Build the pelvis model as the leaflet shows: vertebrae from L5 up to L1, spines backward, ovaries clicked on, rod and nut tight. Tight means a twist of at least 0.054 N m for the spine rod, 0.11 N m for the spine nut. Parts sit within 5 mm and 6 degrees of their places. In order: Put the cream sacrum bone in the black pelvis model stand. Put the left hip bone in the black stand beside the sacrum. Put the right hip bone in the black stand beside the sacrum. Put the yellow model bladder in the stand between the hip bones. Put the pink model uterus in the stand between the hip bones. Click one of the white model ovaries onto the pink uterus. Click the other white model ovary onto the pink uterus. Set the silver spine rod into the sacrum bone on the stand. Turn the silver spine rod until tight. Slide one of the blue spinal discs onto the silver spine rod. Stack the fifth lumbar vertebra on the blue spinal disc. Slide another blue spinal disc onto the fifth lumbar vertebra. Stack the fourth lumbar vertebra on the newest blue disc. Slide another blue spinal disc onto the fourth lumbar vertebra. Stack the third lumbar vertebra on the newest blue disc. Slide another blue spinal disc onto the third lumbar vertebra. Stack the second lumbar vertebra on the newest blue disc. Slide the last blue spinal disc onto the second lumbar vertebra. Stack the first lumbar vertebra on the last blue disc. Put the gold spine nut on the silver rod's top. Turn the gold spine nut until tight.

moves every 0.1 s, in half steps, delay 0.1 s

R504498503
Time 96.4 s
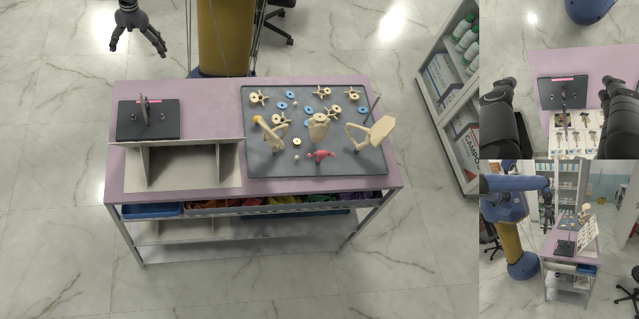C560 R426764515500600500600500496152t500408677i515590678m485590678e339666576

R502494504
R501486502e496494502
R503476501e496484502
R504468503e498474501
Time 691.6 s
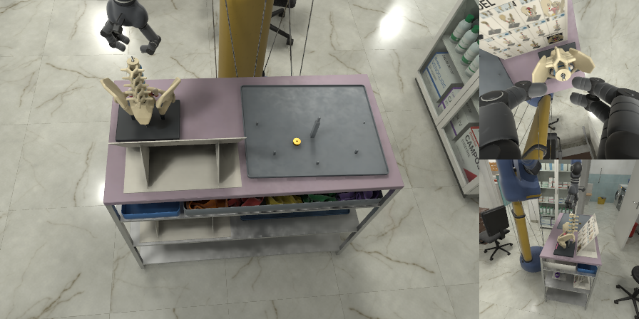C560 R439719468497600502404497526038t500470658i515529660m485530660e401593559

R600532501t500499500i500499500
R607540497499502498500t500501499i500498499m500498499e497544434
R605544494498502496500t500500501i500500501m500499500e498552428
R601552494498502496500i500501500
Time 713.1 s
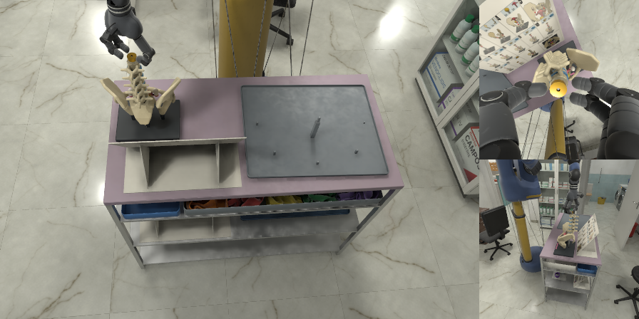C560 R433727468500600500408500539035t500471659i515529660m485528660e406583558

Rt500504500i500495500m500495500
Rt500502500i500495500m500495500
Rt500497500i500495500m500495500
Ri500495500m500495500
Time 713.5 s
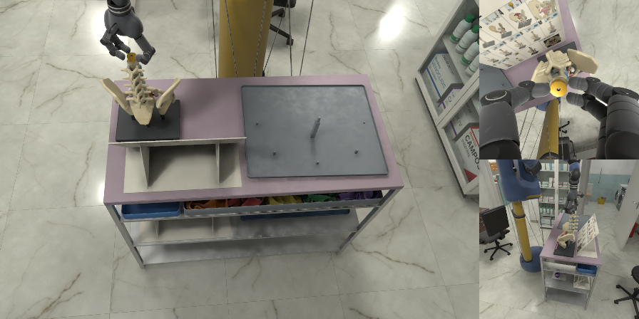C560 R433727467500600500408500539026t500473659i515522660m485522660e406583558

Ri500495500m500495500
Rt500499500i500495500m500495500
R503498501500498500500i500495500m500495500
Ri500495500m500495500
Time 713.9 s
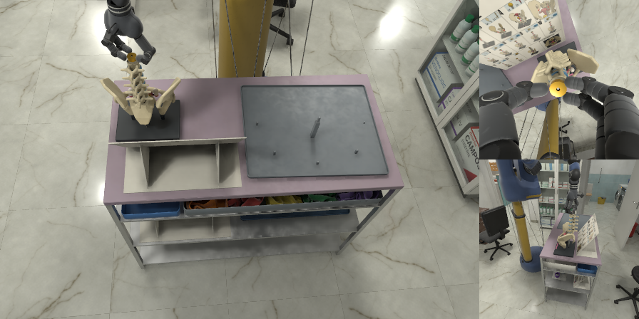C560 R433727467500600500408500538024t500471659i515517660m485517660e406583558

Rt500504500i500501500m500499500
Rt500506499i500499499m500499499
Rt500508497i500497498m500497498
R503498501500502500500t500508496i500494497m500494496
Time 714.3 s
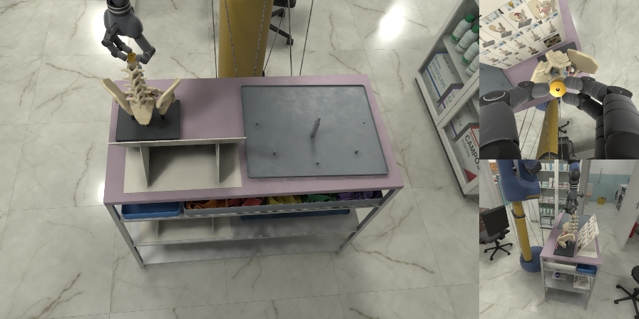C560 R433727467500600500408500538020t500474659i515516660m485516660e406583558

R503498501500520500500e488518499
R504496503498546501500t500508497i500493497m500492497
R504496503500570500500
R504498503500588500500
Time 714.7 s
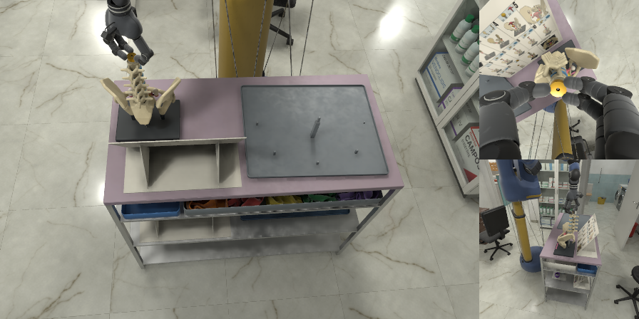C560 R433727468499600500419500558019t500475658i515516660m485516660e405585559

R505498502500596500500m500492496e482534500
R505500502500596500500
R504500500500596500500
R504498500500598500500e485532497
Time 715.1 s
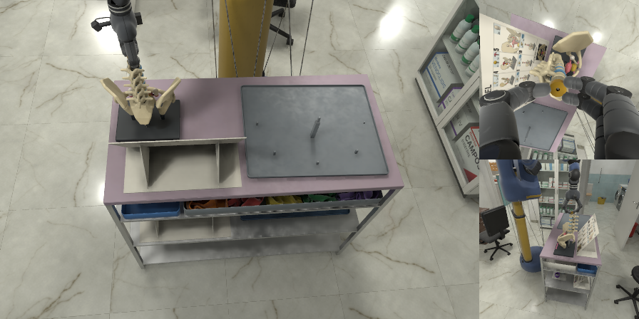C560 R433727468500600500485500599019t500475659i515516660m485516660e401591561

R504496500500598500500
R504498500500596500500
R503498501500596500500e486530499
R503498501500598500500
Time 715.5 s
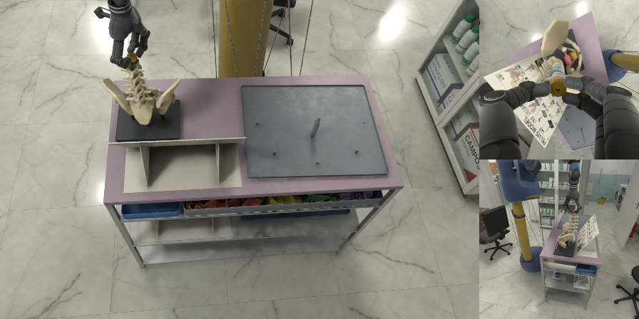C560 R433727468501600500555500584019t500475659i515516660m485516661e398597562

R503498501501598502500
R502498499501598502500e489530492
R504498498500598500500
R502498499500598500500
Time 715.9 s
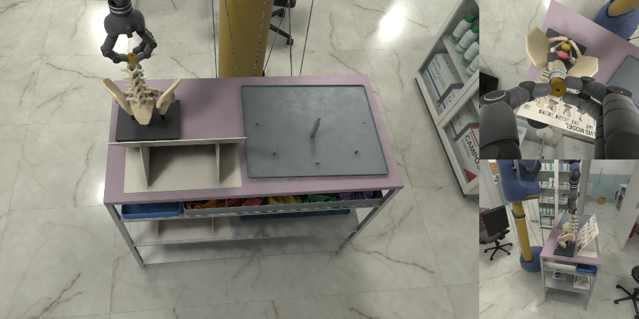C560 R433727468501600500597499525019t500475659i515516660m485516661e396602563

R502498499500598500500e492528493
R500498500501596502500
R501498502501596502500
R501498502500598500500e491526496
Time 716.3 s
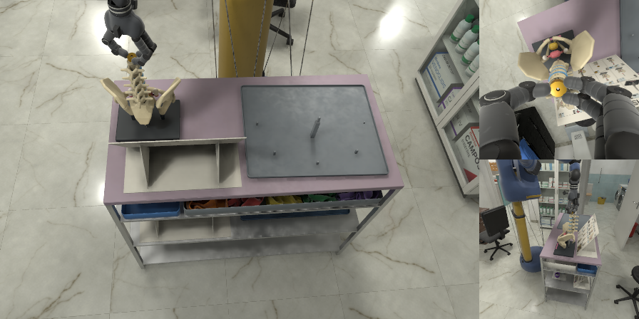C560 R433727467500600500589500455019t500475659i515516660m485516661e394606563

R501498502500598500500
R501498502500598500500e494526492
R501498502501598502500
R501500502501598502500e494526492
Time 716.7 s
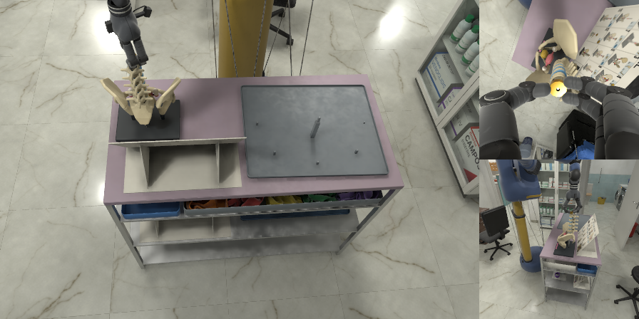C560 R433727467500600500535500406019t500475659i515516660m485516661e392611564

R501500502500596500500
R501498502500596500500
R501498502500590500500e502498490
R501500502500578500500e517456484
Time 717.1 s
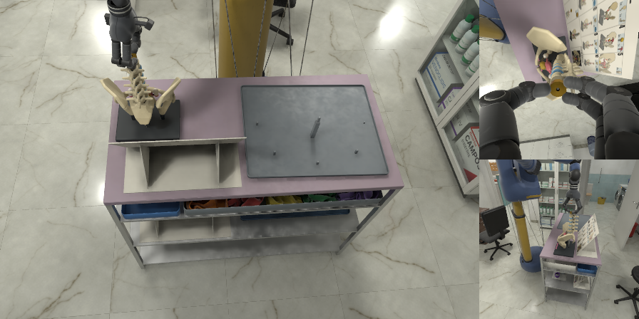C560 R433728467500600499473499404019t500475659i515516660m485516660e392614564

R504500503500554500500e521442484
R504498503500524500500
hold
hold
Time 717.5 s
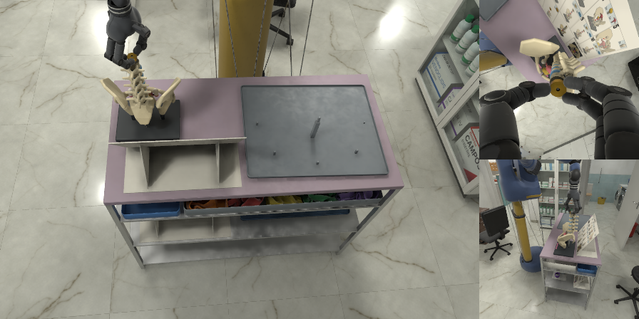C560 R433728467500600499444499417019t500475658i515516660m485516660e394606563

Rt500506498i500494497m500494497
Rt500502499i500498499m500498499
Rt500499500i500501500m500501500
Rt500498500i500502500m500502500
Rt500497500i500504500m500504500
Rt500495500i500505500m500505500
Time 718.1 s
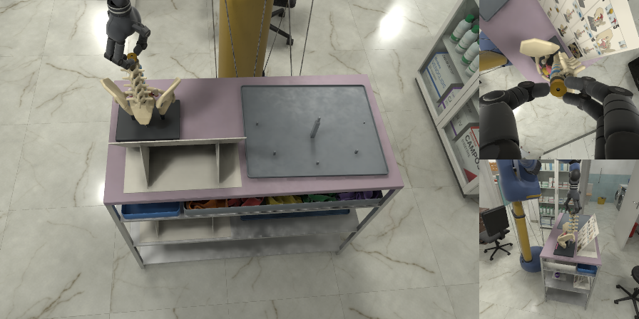C560 R433728467500600499444499417022t500473659i515518660m485518660e394606563

R503498501t500491501i500512500m500513500
Rt500496500m500511500
R503498501500496500500t500499500
R503496501500474500500t500502500m500502500
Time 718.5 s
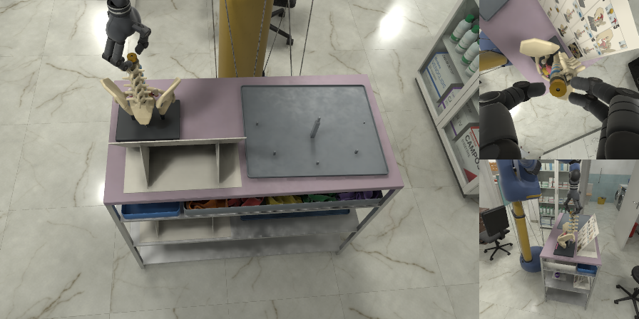C560 R433728467500600500445500416040t500467659i515529660m485530661e394606563

R505496502500446500500t500502500
R505498502500424500500
R504498503500410500500
R501496502500404500500
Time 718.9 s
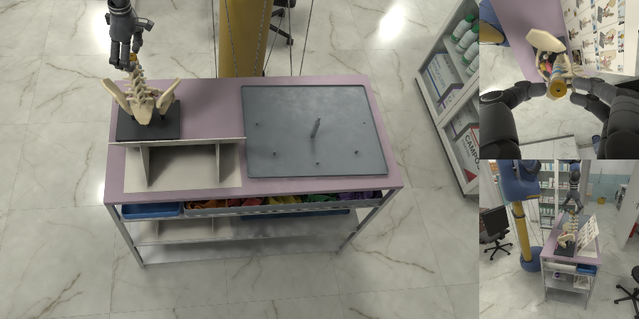C560 R433728468500600500494500400039t500468659i515530660m485530661e396601563

R503496501500402500500e510484488
R505498502500402500500
R507498501500402500500
R505498502500404500500
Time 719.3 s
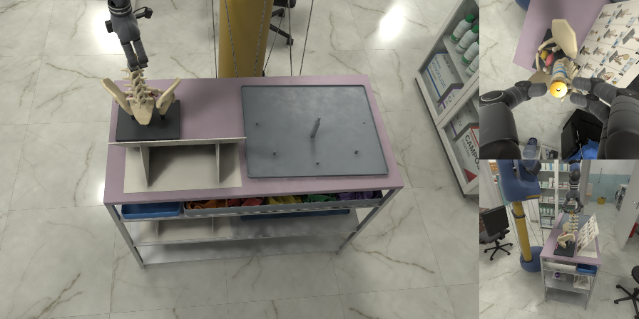C560 R433728467500600500556500417039t500469659i515530660m485530661e398598562

R503498501500404500500e510484488
R501496502500404500500
R502496504500404500500
R502498504498402501500
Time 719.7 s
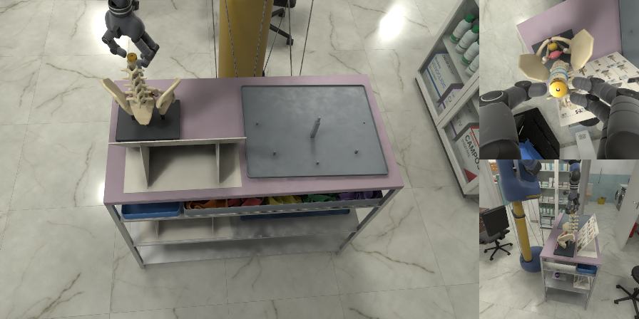C560 R433728468500600501599500484039t500469659i515530660m485530661e402591560

R502498504498402501500e510484488
R502498504500404500500
R501498502500404500500
R501496502500404500500
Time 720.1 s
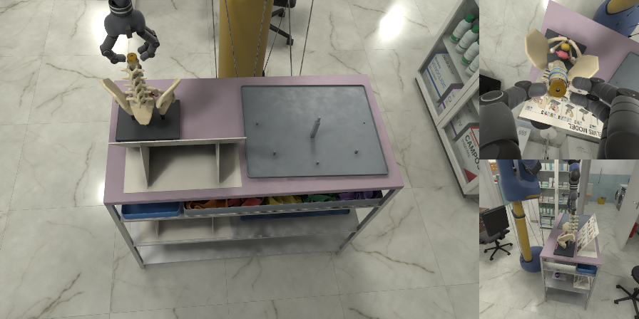C560 R433728468500600500584500554039t500469659i515530660m485530661e405585559

R502496504500404500500
R502496504500402500500e513484486
R501496502500402500500
R500496500499404498500
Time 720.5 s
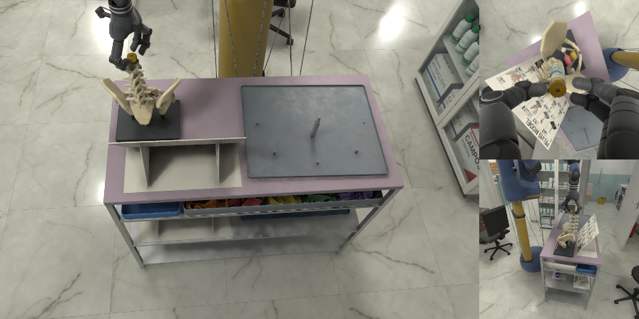C560 R433728468500600500526500596039t500469659i515530660m485530661e409580557

R500498500499404498500
R501498502500404500500
R501496502500404500500
R503496501500402500500e517484482
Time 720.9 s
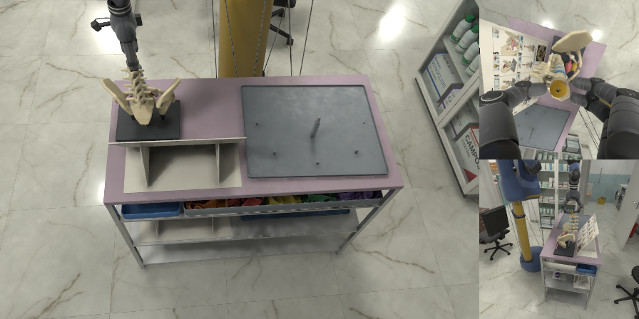C560 R433728468500600501456499590039t500469659i515530660m485530661e414573554

R500498500498402501500
R500498500498414501500
R501496502500428500500t500503500i500497500m500497500
R502498504499456498500t500505500i500495500m500494500
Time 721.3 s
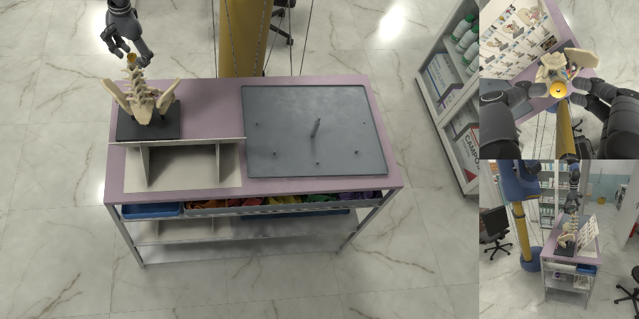C560 R433728467499600500411499545038t500469659i515530660m485529661e418569551

R502498504499484498500i500495500
Rt500503500i500495500m500494500
Rt500503500i500495500m500494500
Rt500498500i500495500m500494500
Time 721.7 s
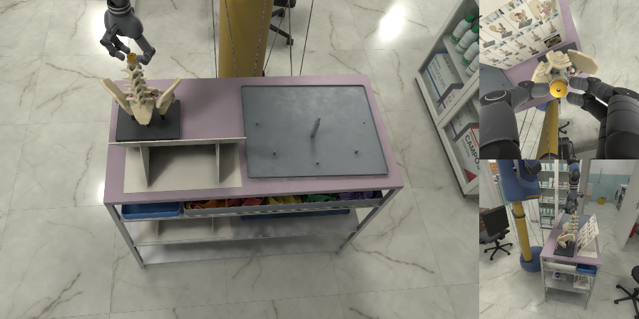C560 R433728467500600500408500538027t500473659i515524660m485522661e418568552

Ri500495500m500494500
Ri500495500m500494500
Ri500495500m500494500
Ri500495500m500500499
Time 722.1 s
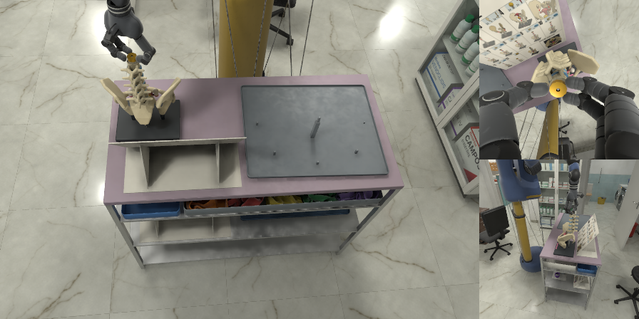C560 R433728467500600500408500538024t500471659i515518660m485516661e418568552

Ri500495500
Rt500504500i500499500m500498499
Rt500506498i500498498m500495498
Rt500507497i500497497m500494498
R503498501500502500500t500507497i500496497m500493497
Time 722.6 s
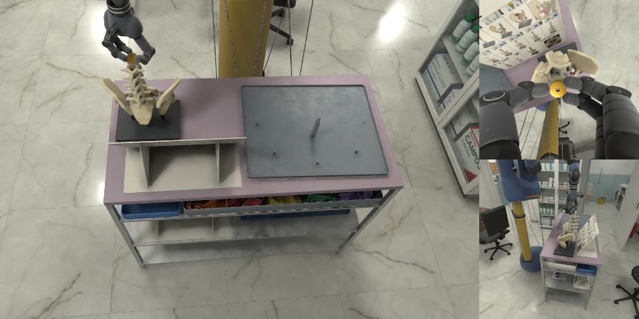C560 R433728467500600500408500538021t500473659i515516660m485517660e418568552

R503498501500522500500t500506498
R503496501500548500500i500495498
R503496501500572500500t500507497m500492497e477528503
R502496504500590500500i500494497
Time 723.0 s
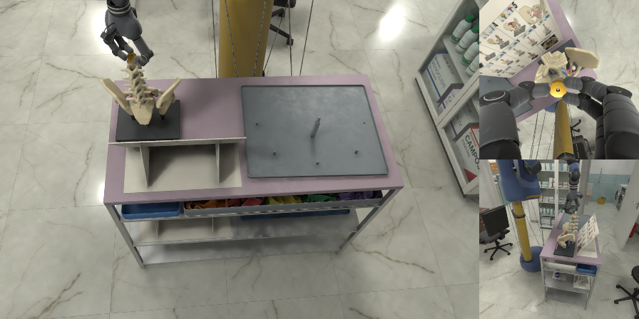C560 R433728467500600500425500566020t500474659i515516660m485517661e416571553

R502496504500596500500t500508497m500491496
R503496501501598502500
R503496501501598502500e474536502
R504496500500598500500
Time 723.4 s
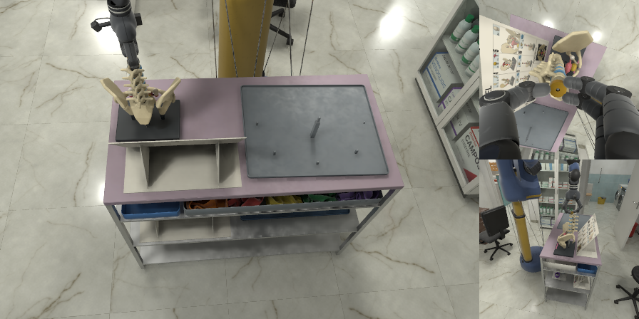C560 R433728468500600501487499599020t500474659i515516660m485517661e411576556

R503498501498598501500
R503498501500596500500
R504498500500598500500
R504498498500596500500e479536500
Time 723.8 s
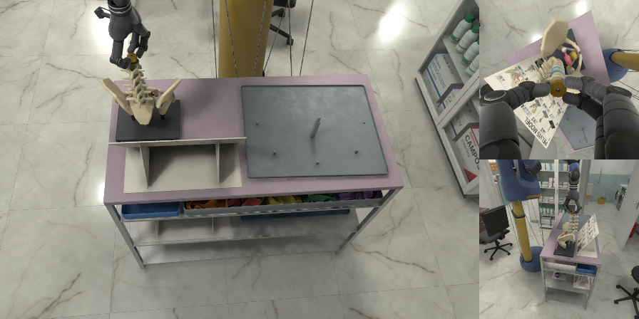C560 R433728468501600500557500582020t500474659i515516660m485516661e407582558

R504498498501598502500
R504496498501598502500
R504496498500598500500
R504498498500598500500e482534500
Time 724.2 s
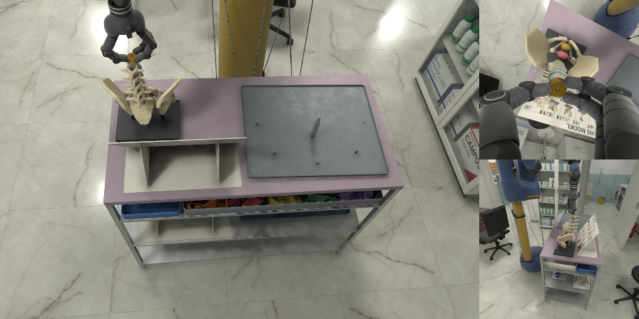C560 R433728468501600500597499523020t500474659i515516660m485516661e403588560

R502498499500598500500
R502498499501598502500
R502498499501596502500
R502498499500596500500e485532497
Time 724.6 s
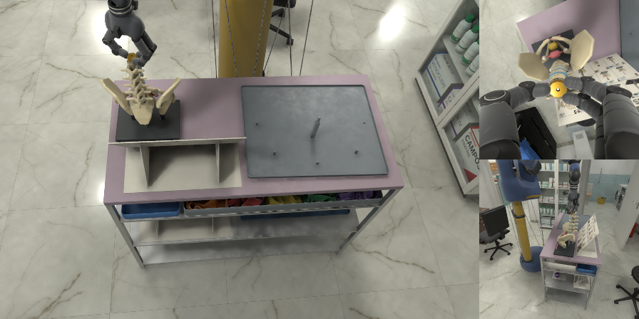C560 R433728467500600500588500452019t500474659i515516660m485516661e400593561

R500498500500596500500
R501498502500598500500
R501498502501598502500e488530495
R501498502503598501500
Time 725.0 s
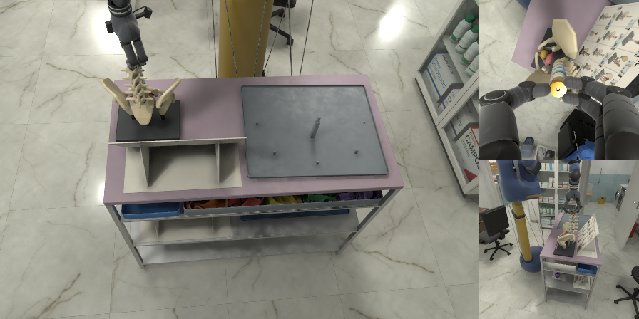C560 R433728467500600499533499406019t500474659i515516660m485516661e397599562

R501498502502596499500
R501498502500596500500
R500498504500590500500e490528498
R500498504500576500500t500507497m500491495
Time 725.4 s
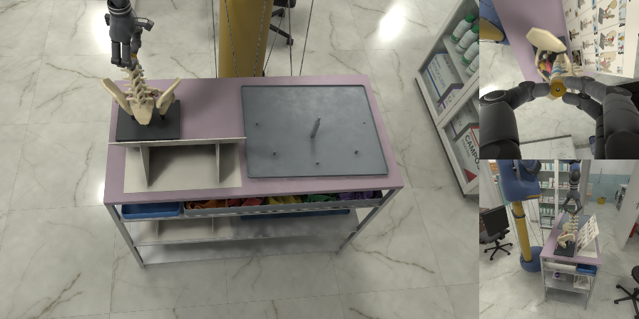C560 R433728467500600499472499404019t500474659i515516660m485516661e396602563

R502498504500550500500
R502498504500520500500
R502498504502504499500
hold
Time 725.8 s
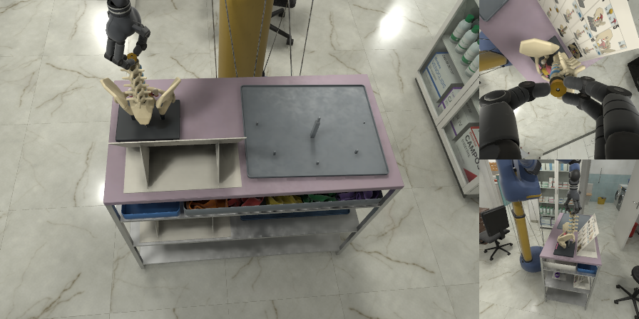C560 R433728467500600499444500417019t500474659i515516660m485516661e395605564

Ri500495498
Rt500503499i500497499m500496498
Rt500499500i500501500m500500501
Rt500498500i500502500m500502500
Rt500497500i500503500m500503500
Rt500496500i500504500m500504500
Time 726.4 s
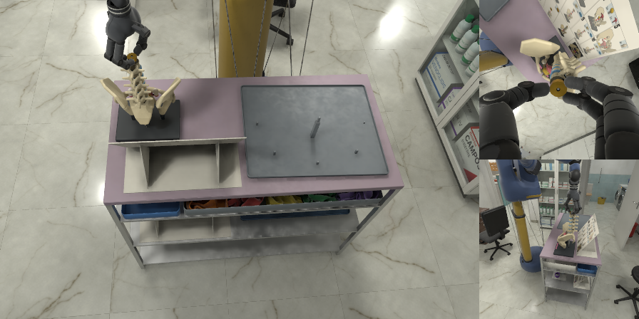C560 R433728468500600500444500417024t500472659i515518661m485518661e395605563

Rt500493500i500512499m500511499
Rt500495500i500513499m500511499
Rt500499499i500509499
R504496500498484501500i500503501
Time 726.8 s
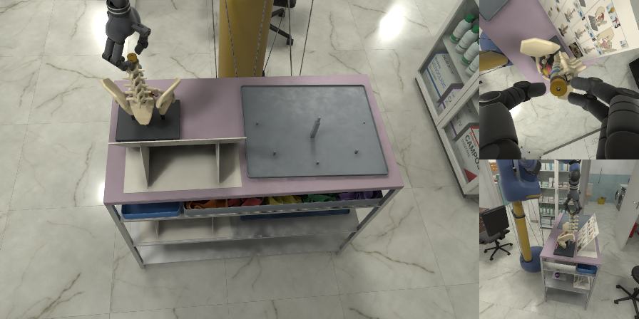C560 R433728468500600500444500417040t500467659i515530660m485529660e395605563

R504496500498458501500i500500501
R504496500500432500500i500499500
R504498500500414500500e507488487
R503498501500406500500
